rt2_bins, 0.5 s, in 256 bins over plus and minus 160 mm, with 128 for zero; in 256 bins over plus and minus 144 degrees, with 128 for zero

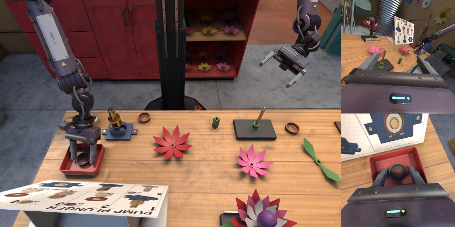R 566 -366 22, 60 -17 -78, -27 -96 0, 63. L 378 356 196, 60 -79 -14, -74 -61 27, 110. Base. Camera 927 -45 678, -64 1 -77, 6 100 -4

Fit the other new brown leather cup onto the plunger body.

0 128 127 138 128 128 128 114 154 147 101 137 135 141 103 128 128 128
